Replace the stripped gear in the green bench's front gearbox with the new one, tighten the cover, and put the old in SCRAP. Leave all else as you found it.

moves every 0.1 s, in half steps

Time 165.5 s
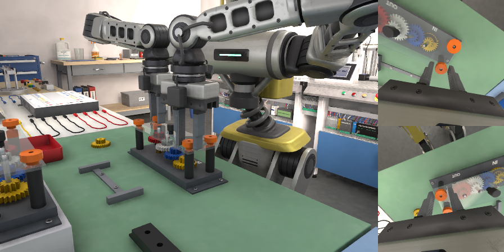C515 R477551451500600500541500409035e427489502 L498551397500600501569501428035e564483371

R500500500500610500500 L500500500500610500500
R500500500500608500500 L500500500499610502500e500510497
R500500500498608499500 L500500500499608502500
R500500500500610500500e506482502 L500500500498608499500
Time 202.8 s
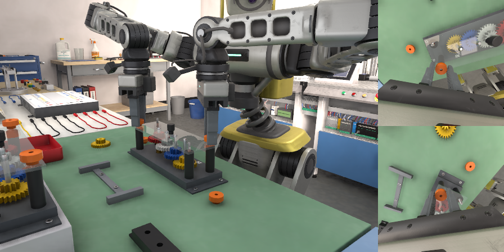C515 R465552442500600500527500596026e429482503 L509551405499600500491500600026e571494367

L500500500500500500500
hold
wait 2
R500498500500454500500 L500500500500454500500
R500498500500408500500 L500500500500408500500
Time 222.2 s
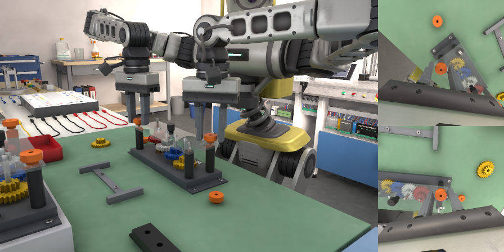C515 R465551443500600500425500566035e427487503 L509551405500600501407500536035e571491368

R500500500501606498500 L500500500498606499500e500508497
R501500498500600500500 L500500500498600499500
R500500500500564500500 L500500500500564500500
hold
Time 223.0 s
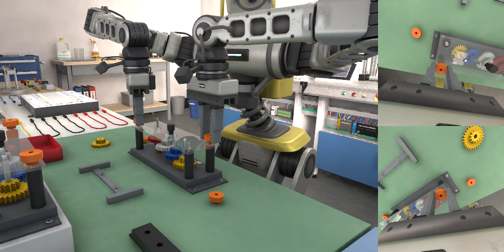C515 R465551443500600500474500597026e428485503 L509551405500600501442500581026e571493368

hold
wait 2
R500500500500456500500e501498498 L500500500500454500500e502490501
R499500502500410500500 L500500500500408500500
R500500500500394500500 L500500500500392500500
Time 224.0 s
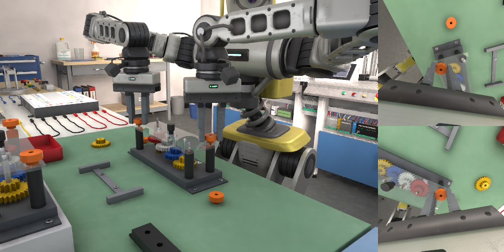C515 R465551443500600500402500519026e427489503 L509551405500600500402500480026e571489368

R500500500500394500500 L499500502502390501500
R500500500500394500500 L499500502502390501500e502486504
R500500500500394500500 L499500502502390501500
R500500500500394500500 L500500500502390501500e503484505
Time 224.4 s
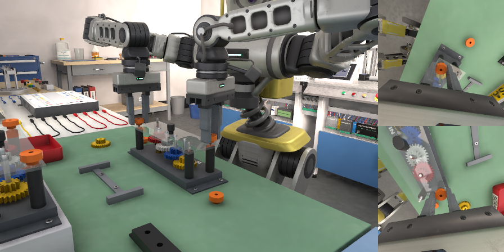C515 R465551443500600500417500444026e426492503 L509551405500600500448500414026e571486369

R500500500500394500500 L500500500502390501500
R500500500500394500500e497504503 L498500499500390500500
R500500500500392500500 L498500499500390500500
R502500501500392500500 L498500499502390501500e502482507
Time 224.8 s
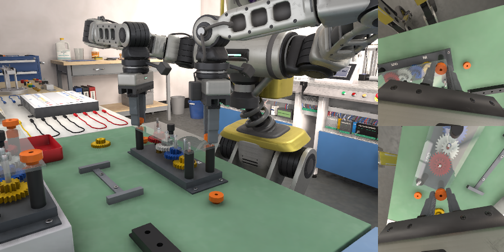C515 R465551443500600500483500401026e426493503 L509551405500600500527500404026e571483370

R502500501500394500500 L498500499502390501500
R502500501500394500500 L498500499502390501500
R502500501501394498500 L498500499502390501500e501480508
R502500501501394498500 L498500499502390501500
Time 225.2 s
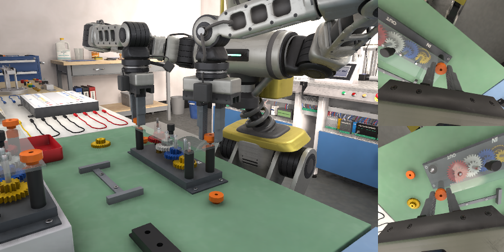C515 R465551442500600500558500419026e425496503 L509551405500600500589500454026e571479372

R502500501500394500500 L498500499502390501500
R502500501500394500500e500504500 L498500499500390500500
R502498501501400498500 L498500499500398500500
R500496500501438498500 L500498500499436502500
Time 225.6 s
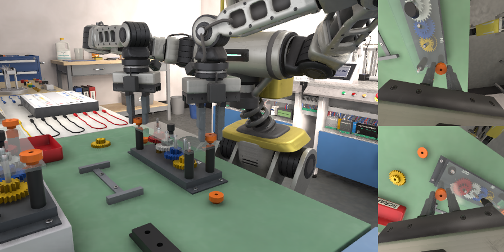C515 R465551442500600500598500483026e425498503 L509551405501600501595499532026e571475374

R500496500500478500500 L500496500
L500496500500496500500
hold
hold
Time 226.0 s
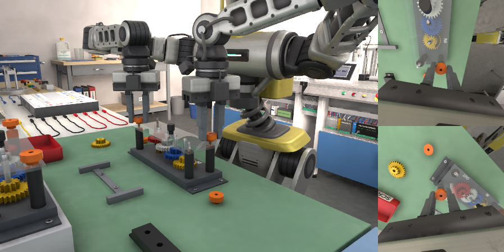C515 R465550443500600500600500492026e425498503 L509550405500600500591500542026e571475374

hold
R500482500500506500500 L500484500500504500500
R499468502500516500500 L501470498500510500500e510486506
R499472504500536500500 L503470497500522500500
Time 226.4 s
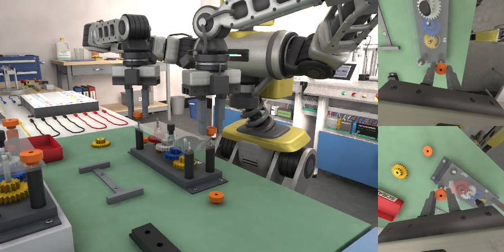C515 R465547443500600500599500487026e425496503 L509547405500600500592500539026e572473375

R495486509500554500500 L506484492500532500500
R478500529500564500500 L522500471500536500500
R462514552501566498500 L538516448500538500500
R453542565501564498500e492518584 L547542435500538500500
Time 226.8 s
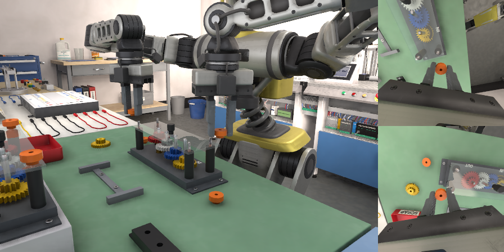C515 R459547451501600500580499440026e424496511 L515547397499600501599501510026e580477372

R452568567502562501500 L548566433498536499500
R463580553502564501500 L537582450498536499500
R477582533500566500500 L523584470500538500500e516538490
R488572514500566500500 L510572485500540500500
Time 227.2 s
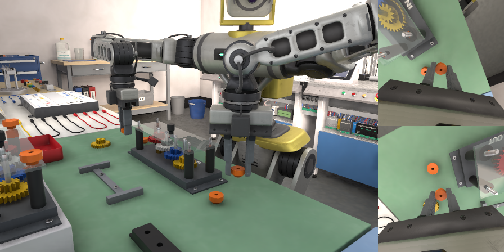C515 R453564460500600500543500410026e424503526 L522565388500600501598500482026e589488369

R497558503500562500500 L504556495499536502500
R500538500500546500500 L500538500499526502500
R500522500500528500500 L500524500500516500500
R500510500499514502500 L500510500500508500500
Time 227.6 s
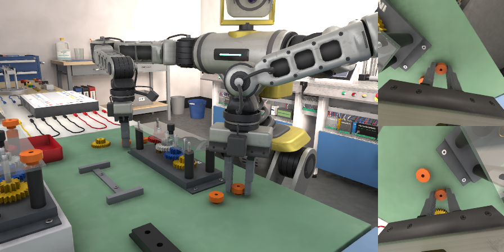C515 R452572461500600500514500401026e423507526 L522572387500600500594500465026e587491368

hold
hold
hold
R500500500500500500514 L500500500500500500514
R500500500500500500512 L500500500500500500512
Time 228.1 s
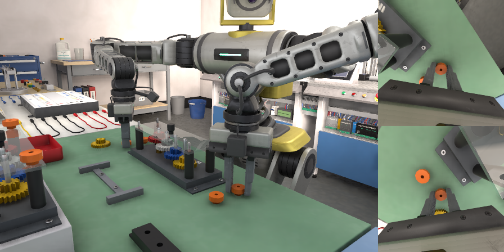C515 R453572461500600500513500401038e423508526 L522572387500600500594501465035e587492368

hold
hold
hold
hold
R500490500500504500500 L500482500
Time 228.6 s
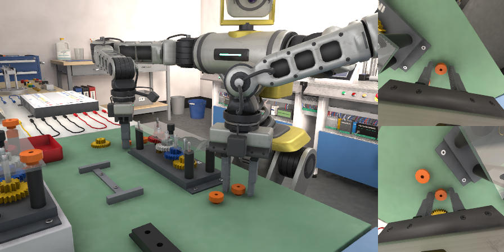C515 R453572461500600500513500401038e423508526 L522572387500600500594501465038e587492368

R500478500500510500500 L500460500500504500500
R500472500500520500500 L497436503500510500500
R500472500500528500500 L494418508500516500500e505464512
R500472500500532500500 L480412520500518500500
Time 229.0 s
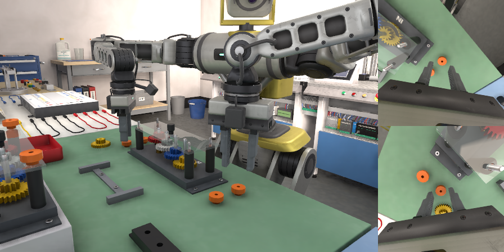C515 R453567460500600500499500400038e424506526 L522559388499600500591501458038e590487370

R500472500500532500500 L465418536498516499500
R498470499500530500500e500482503 L453426547500516497500
R500470500500530500500e502478501 L446434554501516498500
R502470504501530498500 L440450562502516501500
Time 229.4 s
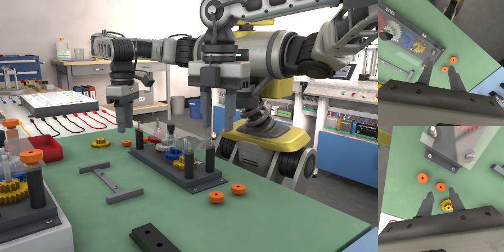C515 R453559461500600500473500404038e424502527 L511541399500600500584500446038e579477372

R501470508501530498500 L435468568500518500500
R498470512500532500500 L432484571500520500500e408472525
R500472516500532500500 L431496573500520500500e409478530
R502472520500530500500 L432500568502518501500e412488533
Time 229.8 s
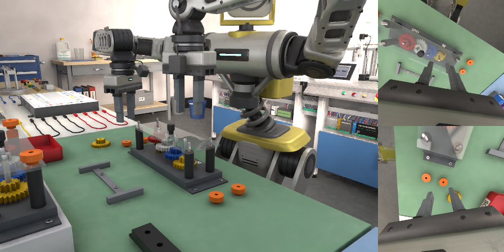C515 R453553464500600500451500413038e424500529 L496538415500600500576500434038e560471378

R501472524500530500500 L436504564502520501500
R502474525500530500500 L454520548502520501500
R502480525500530500500 L474538528500520500500
R502484520500530500500 L489550509499518502500
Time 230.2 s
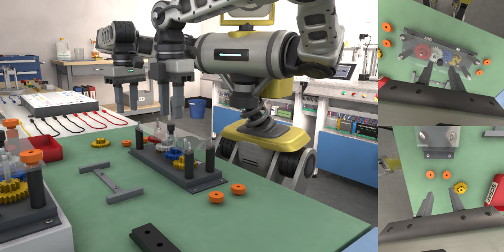C515 R453548469500600500433500426038e426498535 L487543424501600500565500424038e546473383

R501488517500530500500 L497550503500518503500
R501492514500530500500 L500538500502514501500
R499496510500526500500 L500522500
R499500504500516500500 L500510500500502500500
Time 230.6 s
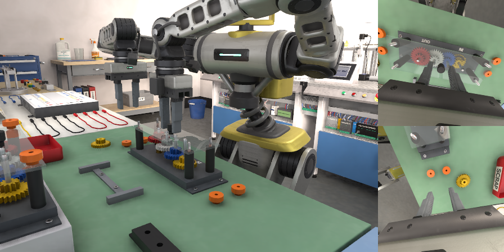C515 R453546471500600500420500440038e427498538 L487550424500600501559501419038e543477382

R500500503 L500504500
hold
R500500500
L500500500500500500462
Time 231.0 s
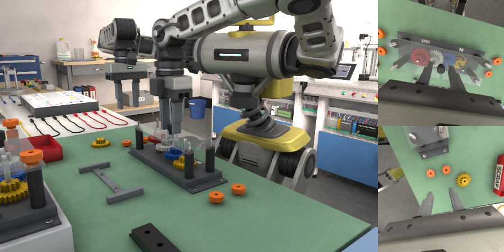C515 R453546472500600500418500442038e427498539 L487551424500600501559501419032e543478382

hold
hold
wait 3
R505500491501496498500 L500478500
R511500483500494500500 L500460500e510476506
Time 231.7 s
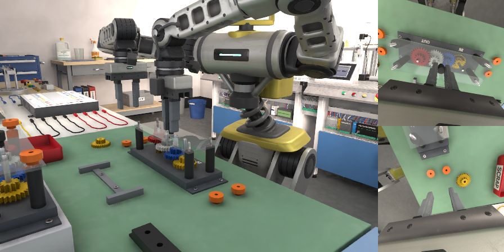C515 R453546471500600500419500441038e427498538 L487549424500600501558500419017e544477382

R523500470500492500500 L501456498
R530502458500490500500 L505464494
R537502447500490500500 L516478474
R541500445500490500500e496480421 L534492453
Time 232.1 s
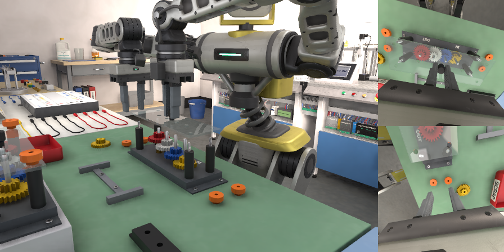C515 R459547462500600500423500436038e424496525 L489542422500600501558501419017e548473381

R542498444500490500500 L550500432
R541498443500490500500 L560500420
R541500443500488500500 L564500412e594516469
R542500444500488500500 L564500412e592516478
